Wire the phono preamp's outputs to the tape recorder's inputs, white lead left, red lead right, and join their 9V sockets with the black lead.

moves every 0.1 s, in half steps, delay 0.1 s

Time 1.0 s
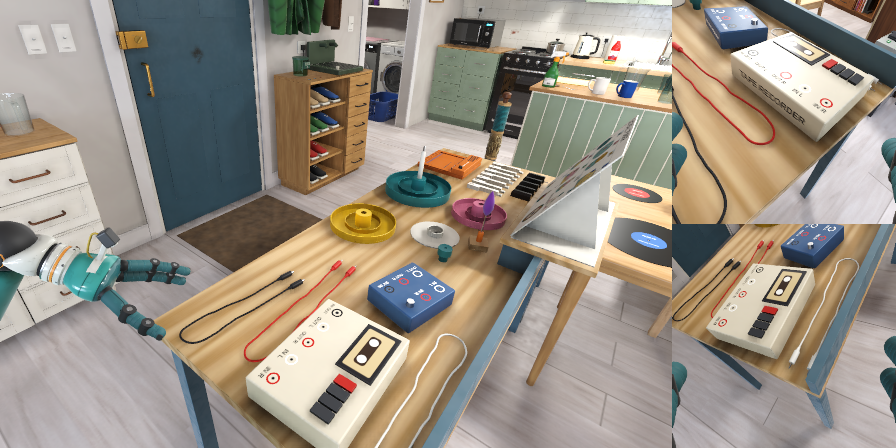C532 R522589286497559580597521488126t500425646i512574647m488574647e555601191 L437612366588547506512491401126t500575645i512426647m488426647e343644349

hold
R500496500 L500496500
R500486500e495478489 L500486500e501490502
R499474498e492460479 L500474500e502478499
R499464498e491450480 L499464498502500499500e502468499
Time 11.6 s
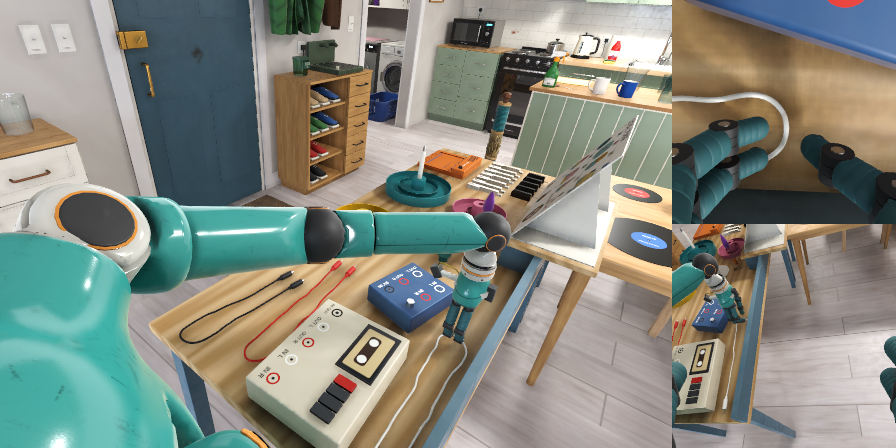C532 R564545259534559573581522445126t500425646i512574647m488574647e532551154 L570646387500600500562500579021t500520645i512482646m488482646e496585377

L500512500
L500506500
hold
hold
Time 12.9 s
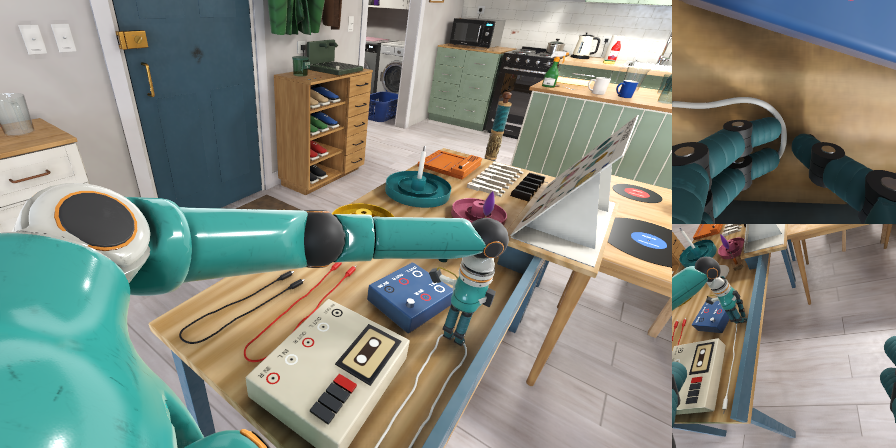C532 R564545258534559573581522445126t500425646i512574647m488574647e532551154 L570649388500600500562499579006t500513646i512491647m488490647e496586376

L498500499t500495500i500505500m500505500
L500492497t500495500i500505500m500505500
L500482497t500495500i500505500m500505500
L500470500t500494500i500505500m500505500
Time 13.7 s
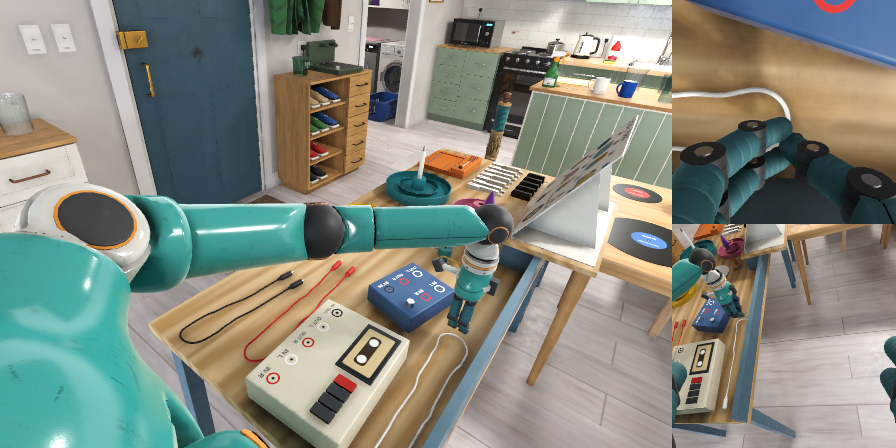C532 R564545258534559573581522445126t500425646i512574647m488574647e532551154 L570641387500600500562500579000t500506646i512497648m488497648e496583378

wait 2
Lt500495497i500503498m500503498
Lt500494497i500504498m500504498
Lt500490495i500507496m500508496
Lt500485492i500511494m500511494
Lm500511495
Lt500485491i500512494m500512494
Li500512494m500512494
Lm500512494
Lt500484491i500513494m500513494
hold
Lt500485492i500512494m500512494
Lt500489494i500510496m500510496
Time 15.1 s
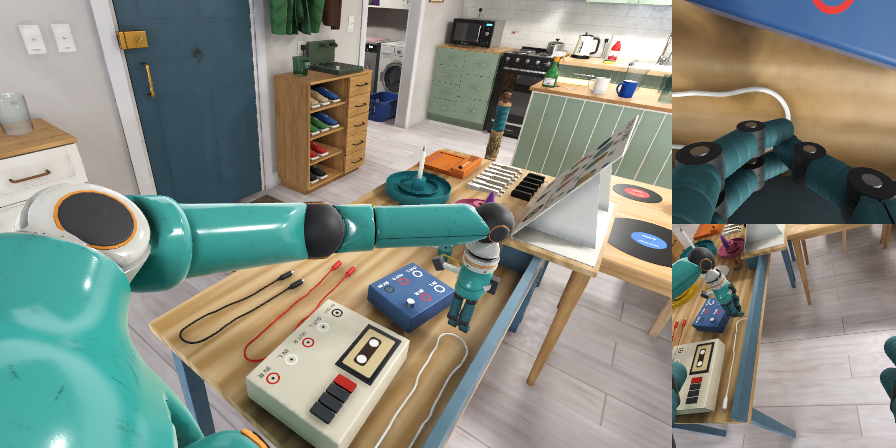C532 R564545259534559573581522445126t500425646i512574647m488574647e532551154 L570641387500600500562500579000t500503645i512497646m488497646e496583378

Lt500490495i500509496m500509496
Lt500491495i500508496m500508496
Lt500494497i500505497m500505497
hold
Lt500490494i500508496m500508496
Lt500486493i500511495m500511495
Lt500485492i500512494m500512494
Lt500486493
Lt500490495i500508496m500508496
Lt500491495
Lt500492496i500507497m500507497
Lt500491495
Li500508496m500508496
Lt500492496i500507497m500507497
Lt500491495
hold
Lt500492496
hold
hold
hold
hold
Lt500493496
hold
Lt500492496
Lt500490495i500508496m500508496
hold
Lt500491495
hold
Lt500490495
Li500508496m500509496
Lm500508496
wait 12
Lt500493497i500505498m500505498
Lt500508503i500488504m500488504
Lt500535509i500462508m500463508
Lt500558506i500438503m500437503
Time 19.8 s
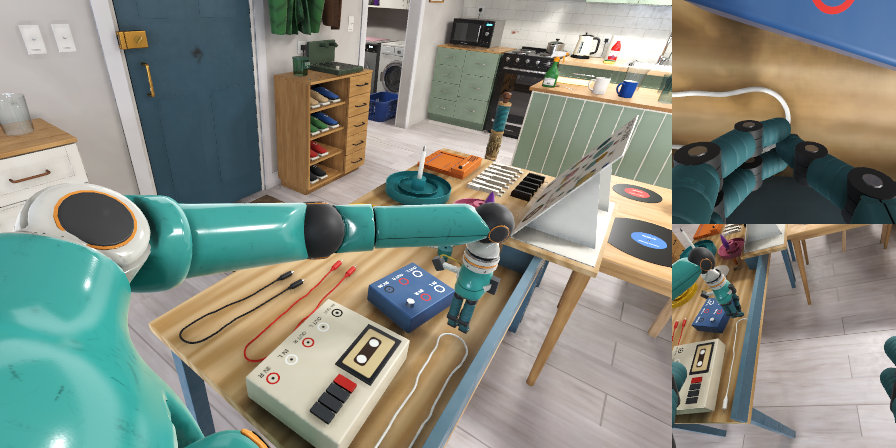C532 R564545259534559573581522445126t500425646i512574647m488574647e532551154 L570641387500600500562500579000t500506646i512492648m488492648e496583378

Lt500554500i500448499m500448499
Lt500537494i500468495m500468495
Lt500519494i500482494m500482494
Lt500511496
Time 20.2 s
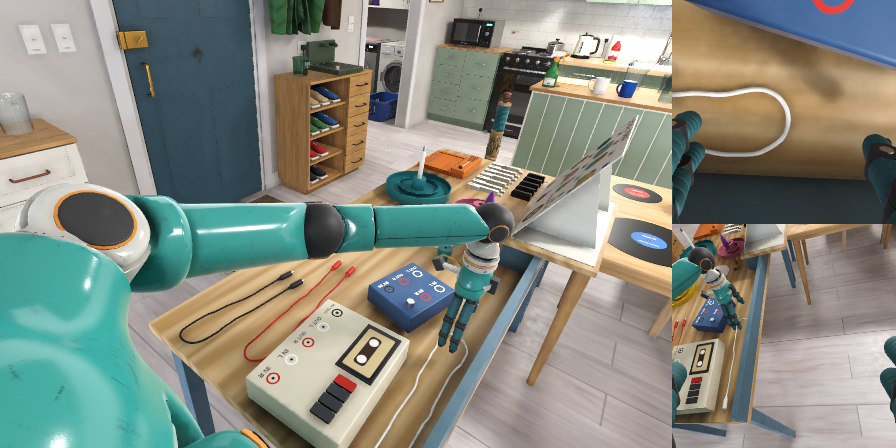C532 R564545259534559573581522445126t500425646i512574647m488574647e532551154 L570641387500600500562500579119t500569648i512432649m488433649e496583378

Lt500507497
L500504500t500496499i500505499m500505499
L499510502t500489499i500511499m500511499
L499516502t500489500i500511500m500511500
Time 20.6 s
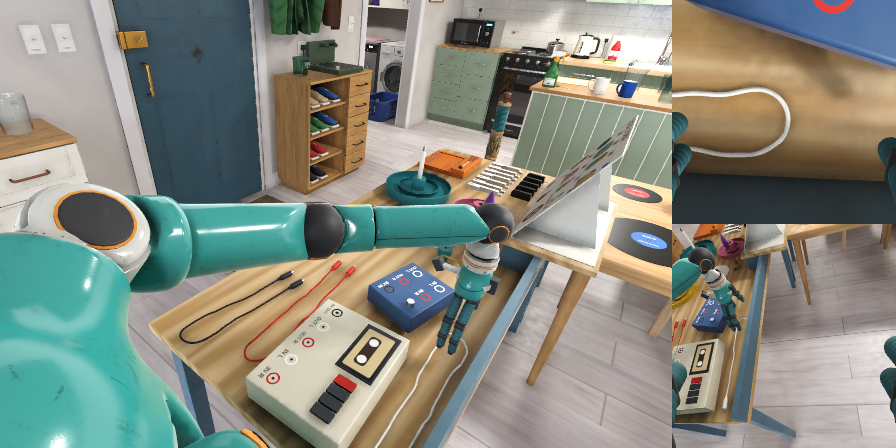C532 R564545259534559573581522445126t500425646i512574647m488574647e532551154 L570642387500600500562500579117t500568646i512434647m488434647e496583378

L500518500t500491499i500511499m500511499
L500516500t500493500i500512500m500511500
L500512500t500494500i500512500m500511500
L500510500t500494500i500513499m500512500
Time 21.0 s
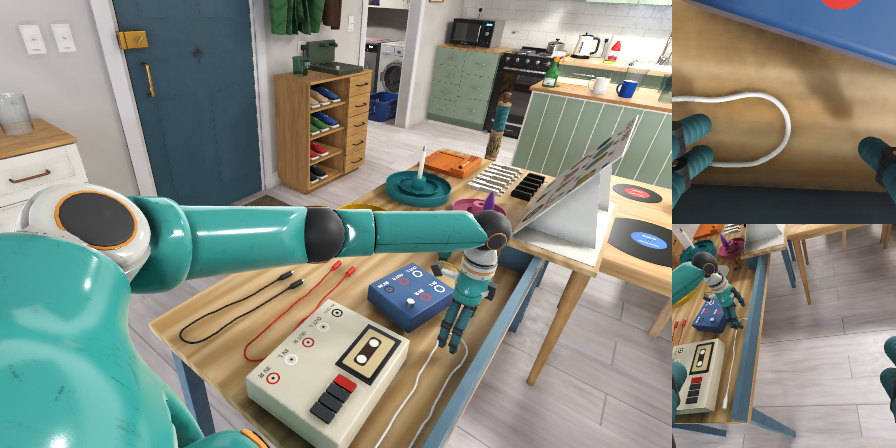C532 R564545259534559573581522445126t500425646i512574647m488574647e532551154 L570645387500600500562500579095t500558646i512447646m488446647e496584377

Lt500493500i500512494m500512496
L500504500t500492500i500513489m500512491
Lt500492500i500513486m500513485
Lt500491496i500511490m500511488
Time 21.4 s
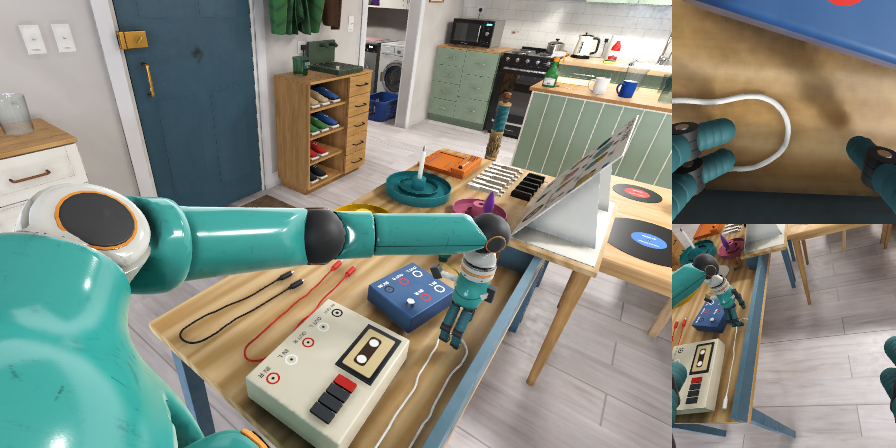C532 R564545259534559573581522445126t500425646i512574647m488574647e532551154 L570646387500600500562500578070t500550646i512464638m488462640e496585377

Lt500491492i500510495m500510493
Lt500491489i500509499m500510498
Lt500488487i500506499m500506499
Lt500490491i500505500m500505500
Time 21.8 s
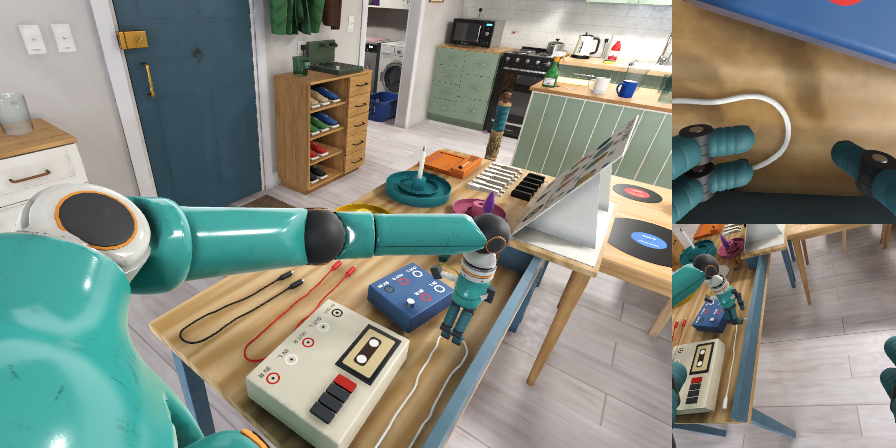C532 R564545259534559573581522445126t500425646i512574647m488574647e532551154 L570646387500600500562500579044t500537636i512476631m488475631e496585377

Lt500492495m500504500
Lt500494499i500502500
Lt500495500
Lt500496500
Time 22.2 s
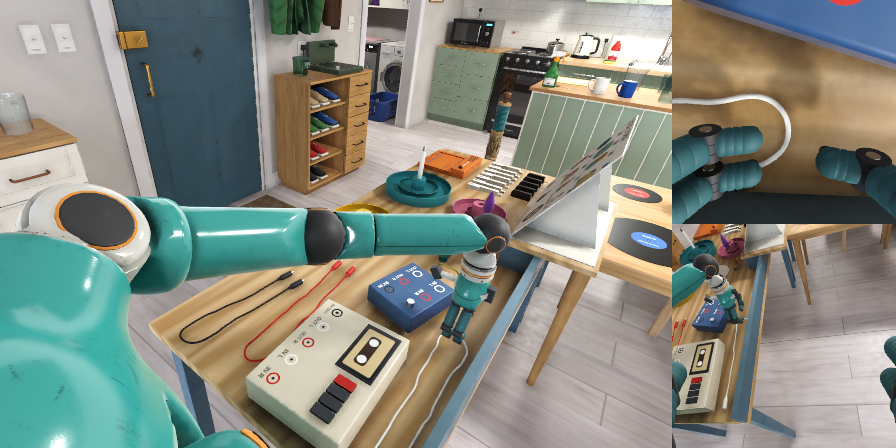C532 R564545259534559573581522445126t500425646i512574647m488574647e532551154 L570646387500600500562500579030t500527629i512480631m488480631e496585377

L499504502t500495499i500503499m500502499
L498512503t500499500i500501500m500501500
L498518503t500497499i500503499m500503499
L500516500t500499500i500499500m500499500
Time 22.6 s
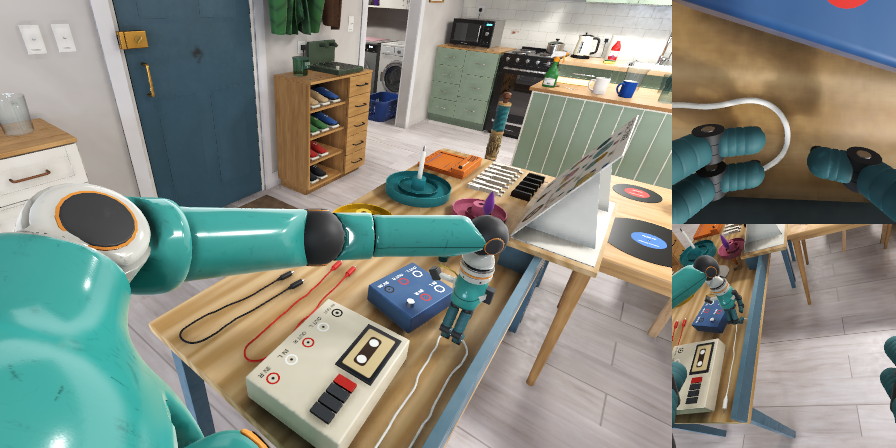C532 R564545259534559573581522445126t500425646i512574647m488574647e532551154 L570648388500600500562500579024t500523629i512481630m488481630e496585377

L500514500
L500514500
L500514500
L500512500
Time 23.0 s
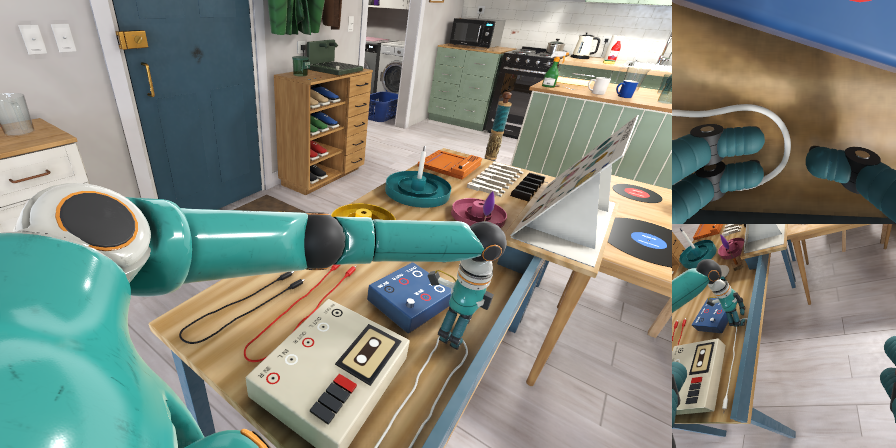C532 R564545259534559573581522445126t500425646i512574647m488574647e532551154 L570651388500600500562500579024t500522629i512480630m488480630e496587376

L500508500
L500504500
hold
hold
L500504500
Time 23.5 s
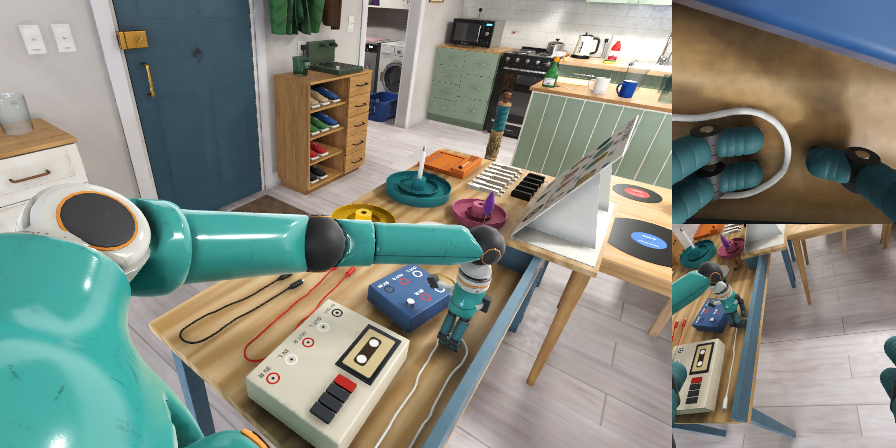C532 R564545259534559573581522445126t500425646i512574647m488574647e532551154 L570653388500600500562500579024t500522629i512480630m488480630e497587375

L500506500
L500506500
hold
Lt500499501m500500501
hold
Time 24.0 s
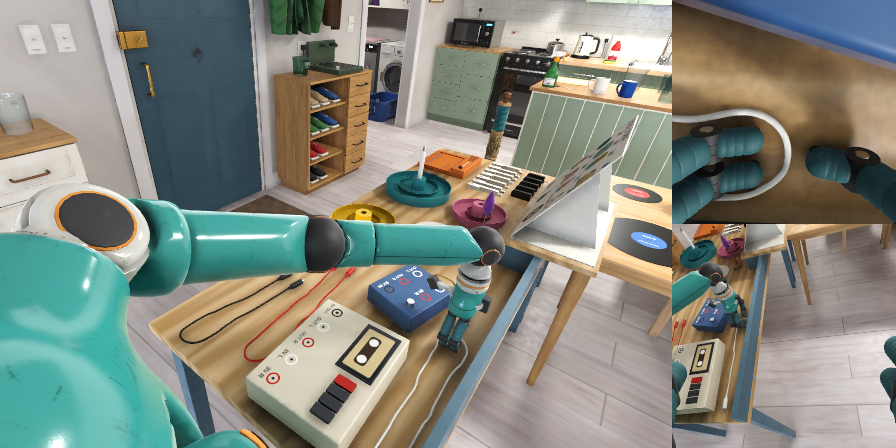C532 R564545258534559573581522445126t500425646i512574647m488574647e532551154 L570653388500600500562500578024t500521629i512480630m488480630e497587375

Lt500496501i500503501m500503501
Lt500495500i500504500m500505500
Li500505500
Lt500497500i500505500m500505500
Li500504501m500504501
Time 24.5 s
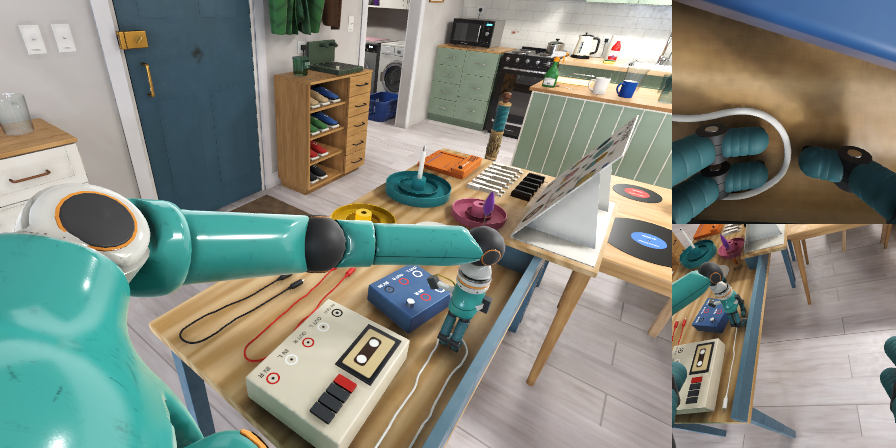C532 R564545258534559573581522445126t500425646i512574647m488574647e532551154 L570653388500600500562500578015t500517629i512484630m488484630e497587375

Lt500498501i500504501m500504501
Lt500497501i500504501m500504501
Lt500496500i500505500m500505500
L499504502t500496500i500505500m500505500
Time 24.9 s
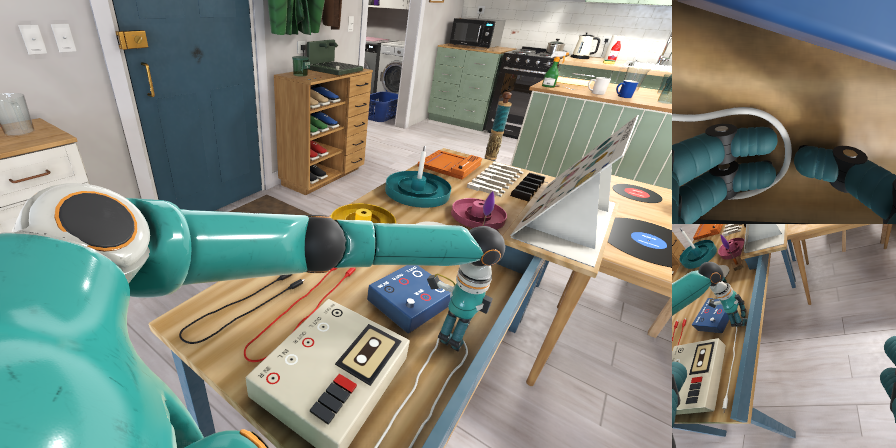C532 R564545258534559573581522445126t500425646i512574647m488574647e532551154 L570653388500600500562500578009t500514629i512488631m488488631e497587375

L499498502t500496500i500505500m500505500
L499490502t500496500i500505500m500505500
L500480500t500496500i500505500m500505500
L501474498t500495500i500505500m500505500
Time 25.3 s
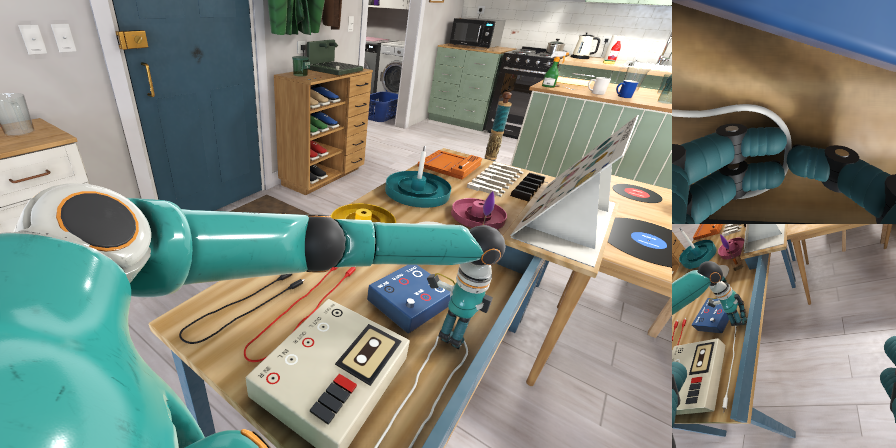C532 R564545259534559573581522445126t500425646i512574647m488574647e532551154 L570652388500600500562500579000t500510630i512494631m488494631e496587375

L500472500t500495499i500505499m500505499
L500472500t500497498i500503498m500503498
L500482500t500490493i500509494m500509494
L500494500t500485489i500513491m500513491
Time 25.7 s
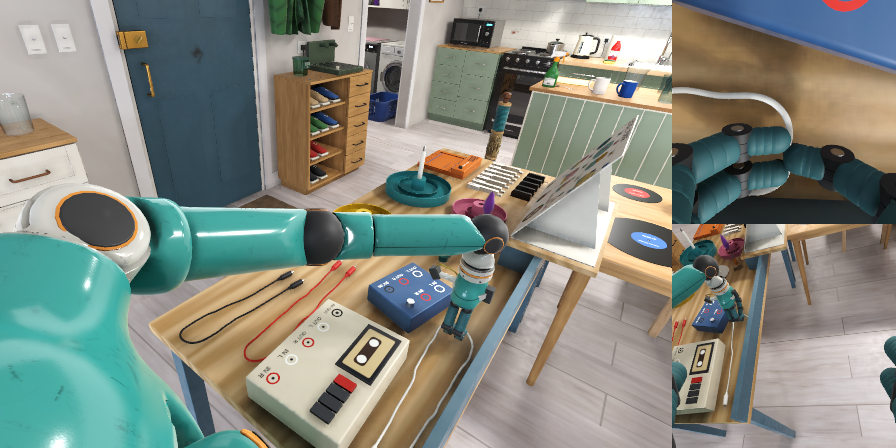C532 R564545258534559573581522445126t500425646i512574647m488574647e532551154 L570646388500600500562500579000t500509631i512496632m488496632e496585377

Lt500483487i500514490m500514490
hold
Li500514491m500513491
hold
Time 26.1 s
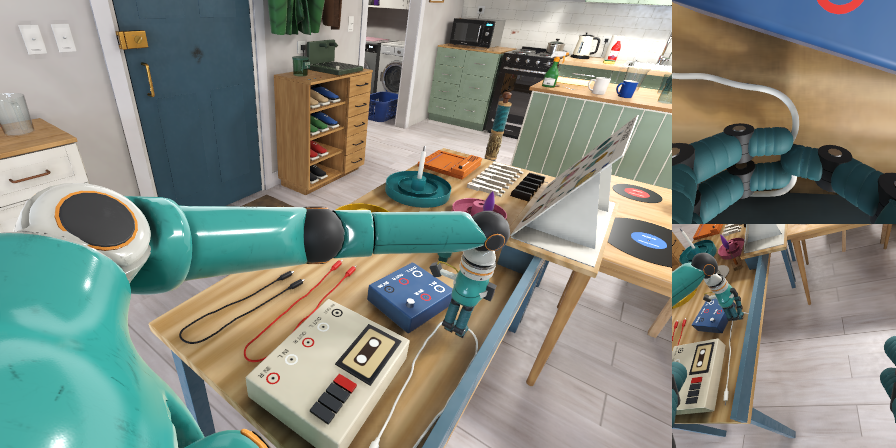C532 R564545259534559573581522445126t500425646i512574647m488574647e532551154 L570646388500600500562500579000t500507630i512497631m488497631e496585377

hold
hold
L498480499505502496500
L498460499510506493500
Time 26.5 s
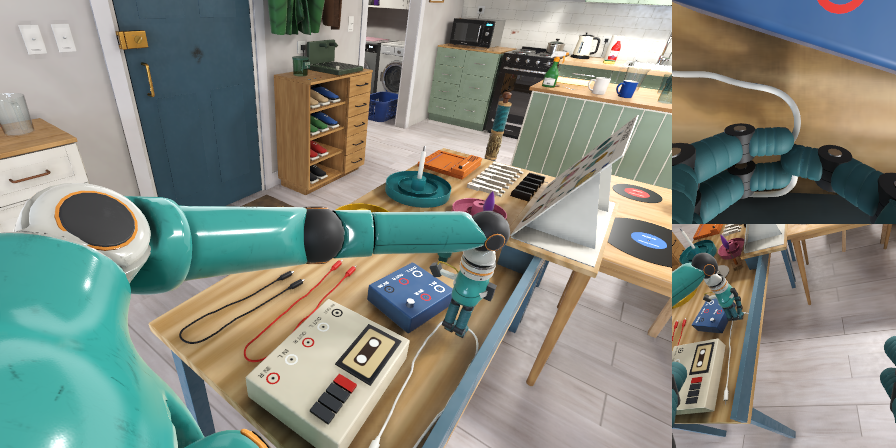C532 R564545259534559573581522445126t500425646i512574647m488574647e532551154 L570646388500600500562500579000t500507630i512497631m488498631e496585377

L498442499515510486500
L495432496519512482500
L492422494521514478500m500513491
L492416491521518476500
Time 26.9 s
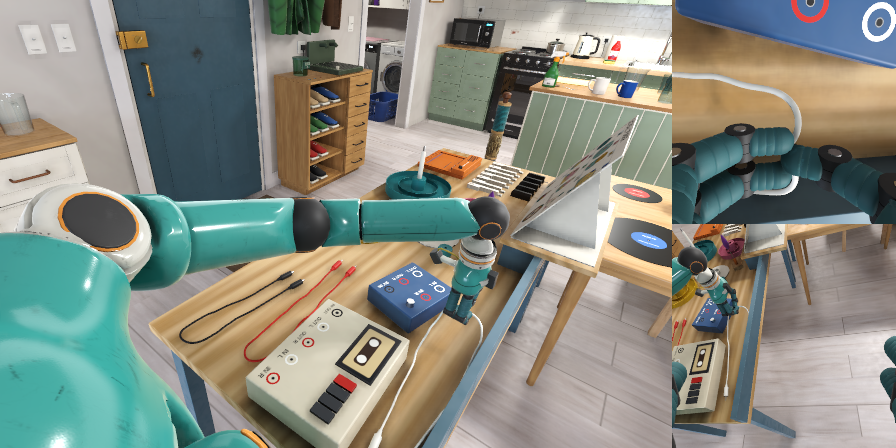C532 R564545259534559573581522445126t500425646i512574647m488574647e532551154 L569631387513598513567482572000t500507630i512497631m488498631e487582386

L491414488520518473500
L488412486520516473500
L485410484519518472500
L483410482517518470500
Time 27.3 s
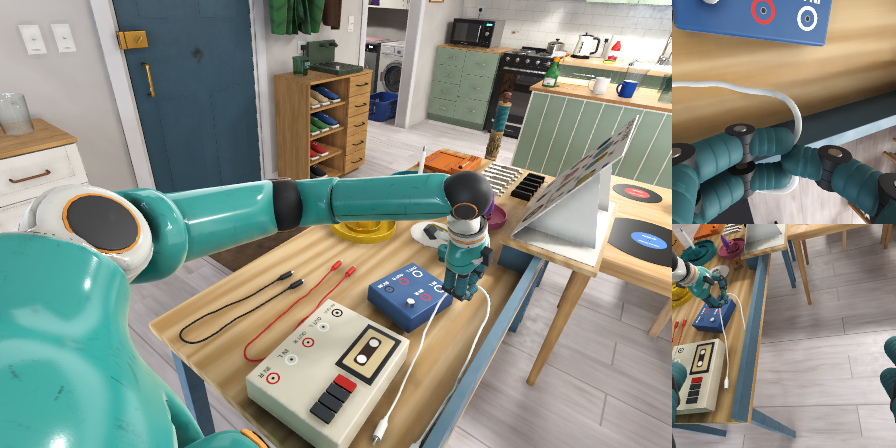C532 R564545259534559573581522445126t500425646i512574647m488574647e532551154 L568614385532592524569460560000t500507630i512497631m488498631e479579392

L483414480514518468500
L483414480512518467500
L481420478511520466500
L480426477511520466500
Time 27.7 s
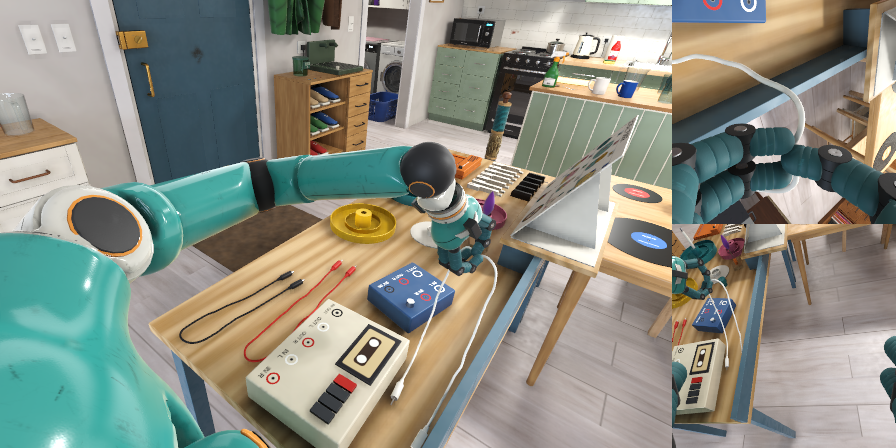C532 R564545259534559573581522445126t500425646i512574647m488574647e532551154 L564594381557577528564437545000t500507630i512498631m488498631e469573399

L478430479508520466500e442490517
L480434480505520466500
L483440482503518470500
L486444485502516471500
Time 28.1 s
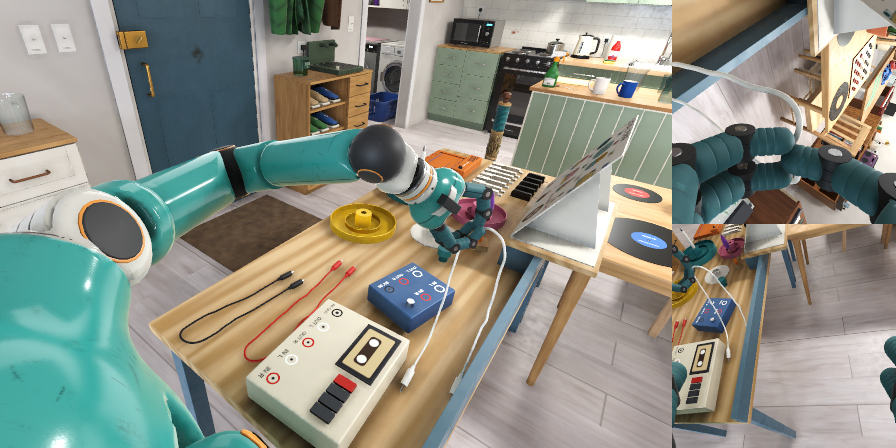C532 R564545259534559573581522445126t500425646i512574647m488574647e532551154 L560576376581555520548418530000t500507631i512498631m488498631e453569403

L488450486500514473500
L488452489501514476500
L490452493500514477500
L494452495500512480500e473506500
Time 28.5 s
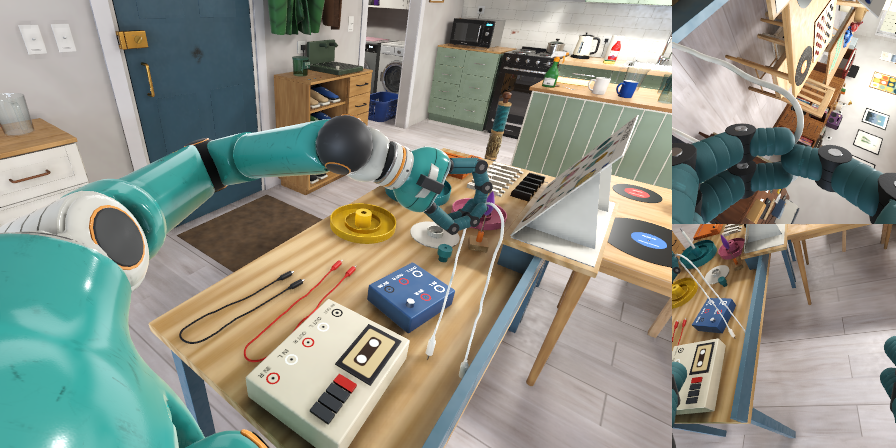C532 R564545259534559573581522445126t500425646i512574647m488574647e532551154 L557564373592538511534410525000t500507631i512498631m488498631e444568404

L496448502499510482500e480504500
L498444506498510483500e482496501
L497446508497508488500e486490502
L493444512498506489500e484480501
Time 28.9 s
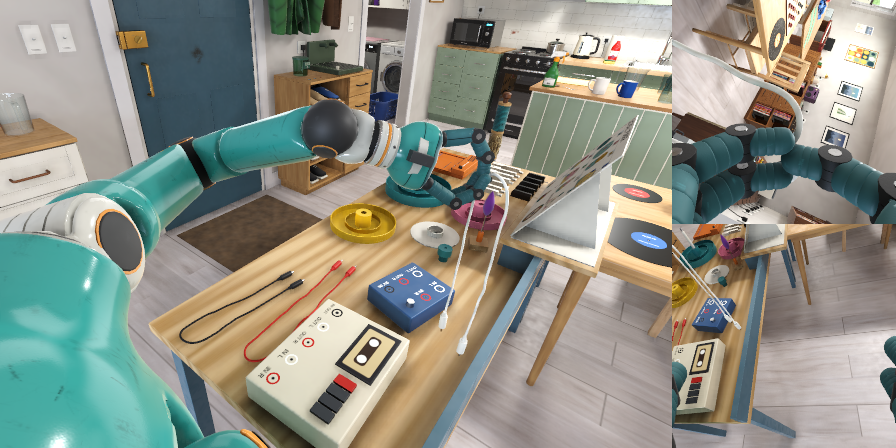C532 R564545259534559573581522445126t500425646i512574647m488574647e532551154 L557552373597526503524406524000t500507631i512498631m488498631e440567405

L488452519e484480501
L485460526502500497500
L481468536501496498500
L475476544501494498500
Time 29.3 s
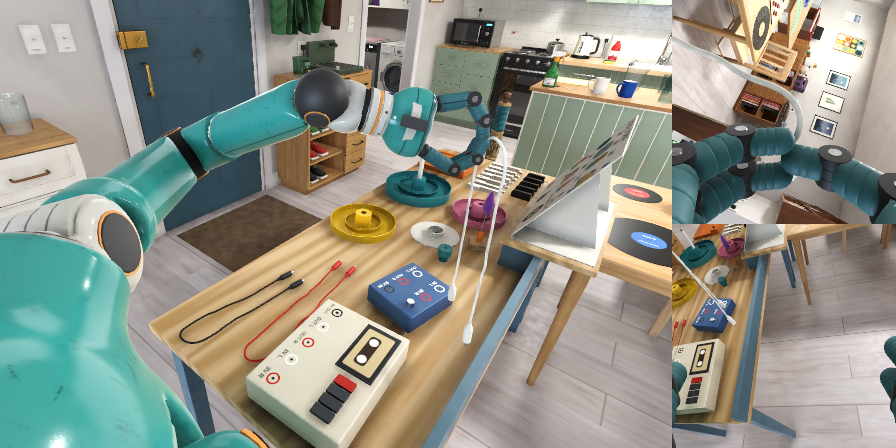C532 R564545258534559573581522445126t500425646i512574647m488574647e532551154 L554543377598522501521405524000t500507631i512498631m488498631e437564405

L469486552503490500500
L464494558502486501500
L460498567503482502500
L454500575505478504500e472530494
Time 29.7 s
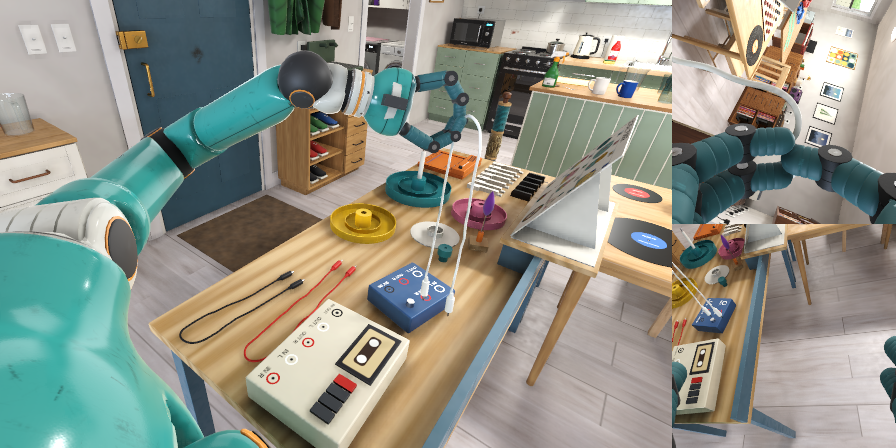C532 R564545259534559573581522445126t500425646i512574647m488574647e532551154 L548539388597521509519405524000t500507631i512498631m488498631e430565404

L450500580505474504500
L448500583505472504500
L448498586506472505500
L450504587505472506500
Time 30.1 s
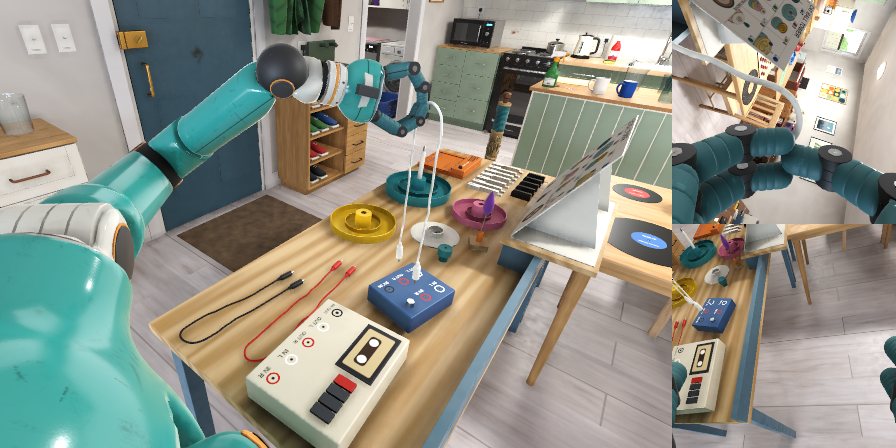C532 R564545259534559573581522445126t500425646i512574647m488574647e532551154 L535539409593523529517404524000t500507631i512498631m488498631e422571402

L450504590504470505500
L449504592505470504500
L448506589505472506500
L451506586505472506500
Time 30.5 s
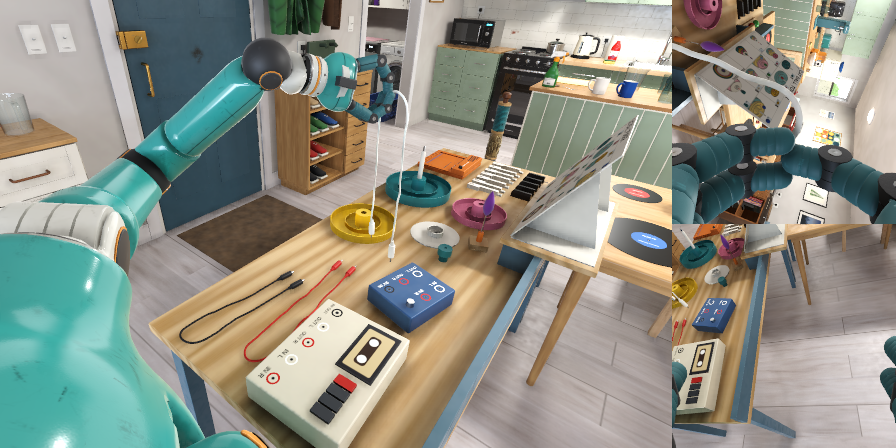C532 R564545259534559573581522445126t500425646i512574647m488574647e532551154 L524540429583526549515404524000t500507631i512498631m488498631e418573401

L452506581504474505500e491510496
L454510578502476504500
L456512575502476504500
L459514572502478507500
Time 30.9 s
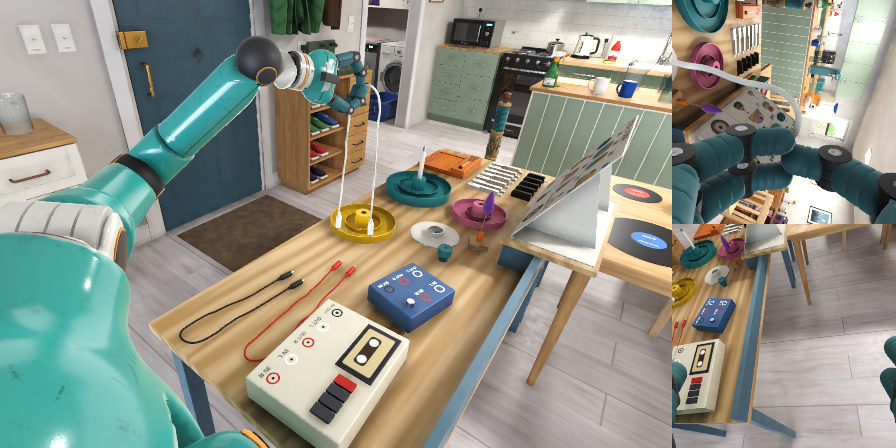C532 R564545258534559573581522445126t500425646i512574647m488574647e532551154 L515541446573527563515404524000t500507631i512498631m488498631e416575400

L462512561502482504500
L467510550500484503500
L474510541500488503500
L479510534502492501500
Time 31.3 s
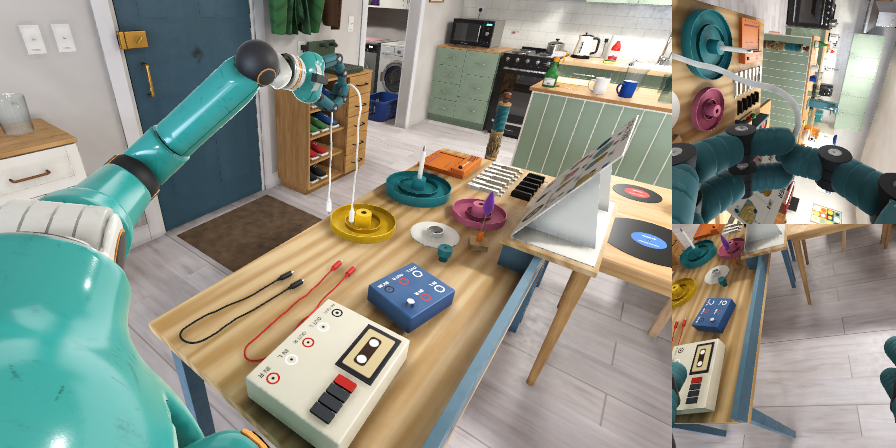C532 R564545259534559573581522445126t500425646i512574647m488574647e532551154 L505545461561529574514404526000t500507631i512498631m488498631e414575400

L481512528502492501500
L484510525500492503500
L488510519
L492508511500498500500
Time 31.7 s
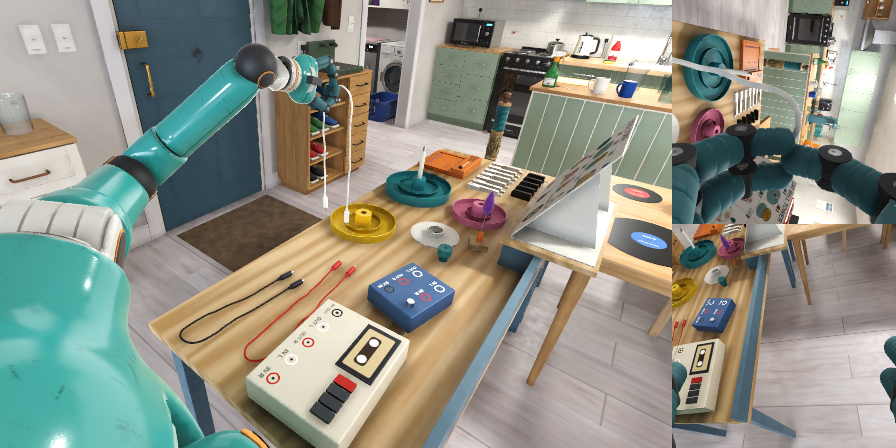C532 R564545259534559573581522445126t500425646i512574647m488574647e532551154 L501547468557529577515404526000t500507631i512498631m488498631e413575399

L494504505
hold
hold
hold
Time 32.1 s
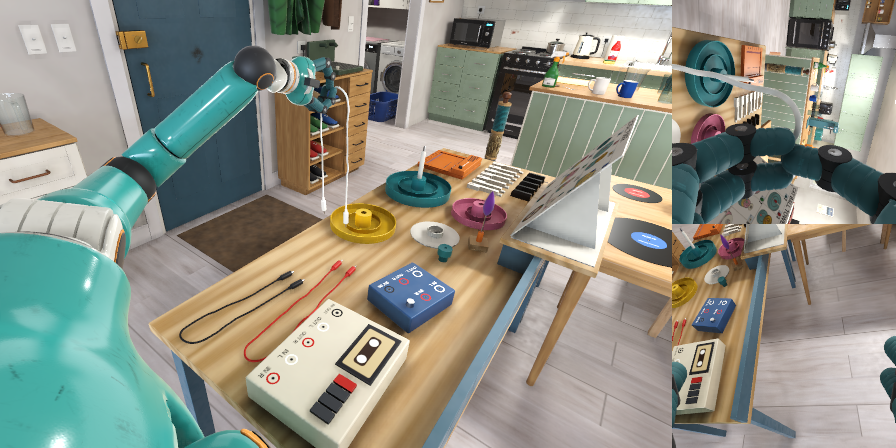C532 R564545259534559573581522445126t500425646i512574647m488574647e532551154 L500548469556529577514404526000t500507631i512498631m488498631e413576399

hold
hold
hold
hold
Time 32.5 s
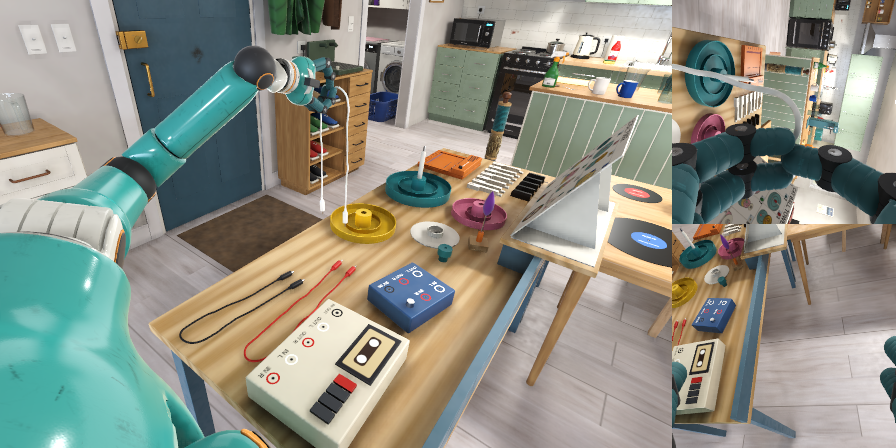C532 R564545259534559573581522445126t500425646i512574647m488574647e532551154 L500548469556529577514404526000t500507631i512498631m488498631e413576399

hold
hold
hold
hold
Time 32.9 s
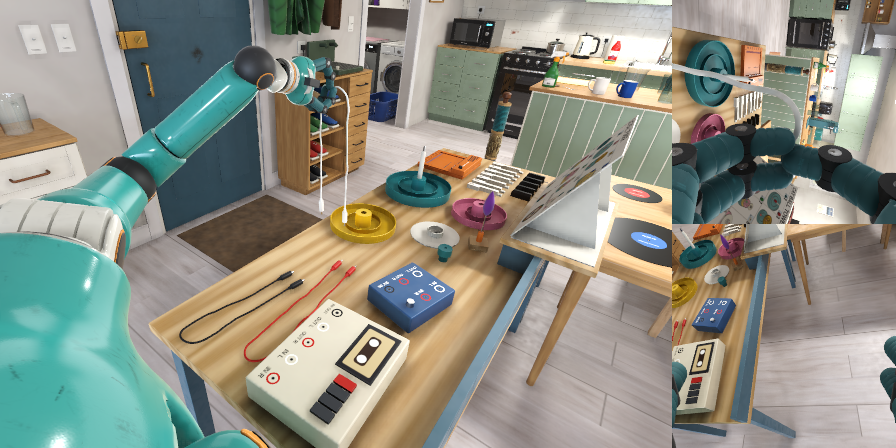C532 R564545259534559573581522445126t500425646i512574647m488574647e532551154 L500548469556529577514404526000t500507631i512498631m488498631e413576399

hold
hold
hold
hold
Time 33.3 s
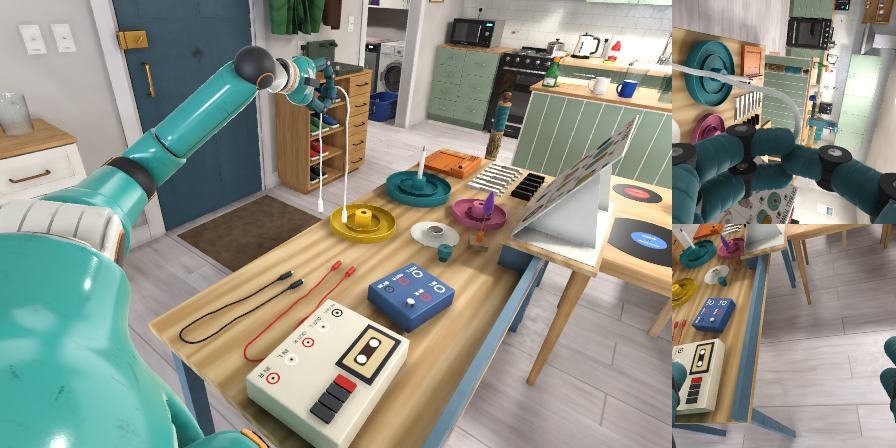C532 R564545259534559573581522445126t500425646i512574647m488574647e532551154 L500548469556529577514404526000t500507631i512498631m488498631e413576399

hold
L498520496499500502500
L496540492e494528491
L492546487496500502500e490534487
